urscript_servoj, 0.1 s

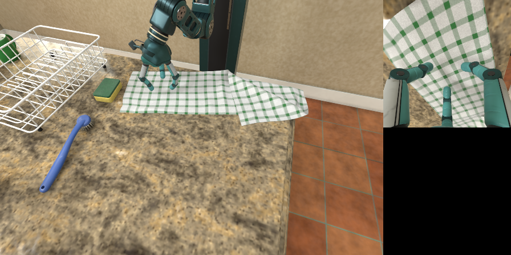R joints 3 19 113 -22 -97 -155, 499 -61 38, 0 0 -100, -79 61 0, 66, tips 0 -41 153, 36 21 153, -35 20 153. Torso joints 712. Camera 988 248 498, -57 -24 -79, -34 94 -4
servoj([0.0497, 0.3344, 1.9683, -0.3767, -1.6907, -2.6991])
rq_move(142)
set_thumb([0.000, -0.041, 0.153])
set_index([0.036, 0.021, 0.153])
set_middle([-0.035, 0.020, 0.153])
set_torso([0.712])

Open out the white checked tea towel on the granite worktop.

servoj([-0.0442, 0.3956, 1.9971, -0.4172, -1.7908, -2.6951])
rq_move(171)
set_thumb([0.000, -0.031, 0.151])
set_index([0.023, 0.013, 0.149])
set_middle([-0.022, 0.012, 0.149])
